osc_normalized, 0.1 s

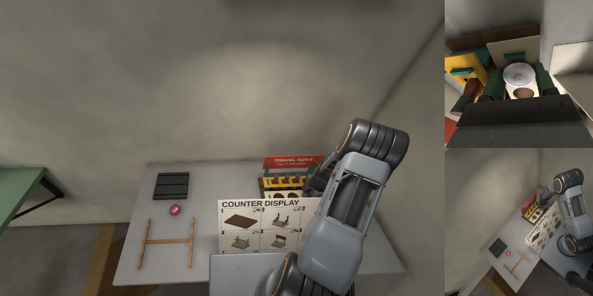R 432 -234 852, 5 0 -100, -100 -3 -5, 56. Base. Camera 19 164 1620, 68 -2 -73, -3 -100 0

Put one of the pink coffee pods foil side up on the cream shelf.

[-0.003, -0.001, 0.000, 0.000, 0.000, 0.000, -0.52, 0.000, 0.000, 0.000]
